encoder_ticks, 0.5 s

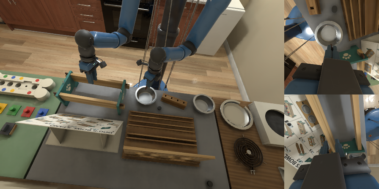R joints 15 16 106 5 -110 80, 544 -320 245, 24 3 -97, -97 5 -24, 24. L joints -33 11 105 0 -111 101, 434 -19 192, 6 -5 -100, 92 -38 7, 6. Torso joints 845. Base. Camera 902 14 833, -51 -7 -86, -27 96 8
2219,2236,3257,2109,800,2957,24,1669,2174,3239,2054,780,3200,6,845,0,0,2048

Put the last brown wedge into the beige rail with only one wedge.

2219,2236,3257,2109,800,2957,24,1563,2279,3111,2039,779,3545,0,845,0,0,2048
